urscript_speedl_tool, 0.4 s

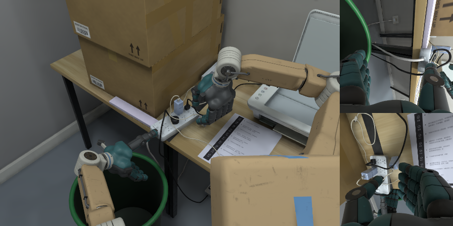R 128 753 790, -17 96 21, 61 27 -75, 44, tips 0 -54 183, 43 16 184, 14 16 184, -14 16 184, -43 16 184. L -112 924 725, 64 51 58, 38 -86 35, 156, tips 0 97 180, 43 -93 183, 14 -93 183, -14 -93 183, -43 -93 183. Camera 1632, -1 69 72, 100 1 0

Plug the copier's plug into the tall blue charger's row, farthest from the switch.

speedl(in_tool([0.000, 0.000, 0.000, 0.00, 0.00, 0.00]), a=5) # right
rq_move(149) # right
set_thumb([0.000, -0.026, -0.004]) # right
set_index([0.000, 0.000, 0.000]) # right
set_middle([0.000, 0.000, 0.000]) # right
set_ring([0.000, 0.000, 0.000]) # right
set_little([0.000, 0.000, 0.000]) # right
speedl(in_tool([0.000, 0.000, 0.000, 0.00, 0.00, 0.00]), a=5) # left
rq_move(0) # left
set_thumb([0.000, 0.000, 0.000]) # left
set_index([0.000, 0.000, 0.000]) # left
set_middle([0.000, 0.000, 0.000]) # left
set_ring([0.000, 0.000, 0.000]) # left
set_little([0.000, 0.000, 0.000]) # left
